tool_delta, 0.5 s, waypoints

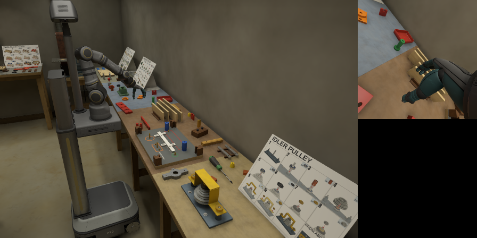R -296 626 1738, 1 100 0, 86 -1 51, 67, tips 13 -1 105, 18 79 105, 3 79 106. Base. Camera 765, 1 42 91, 100 -2 0

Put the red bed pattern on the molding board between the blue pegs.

R581476505500501498502t500498500i500502500m500501500 B500500500
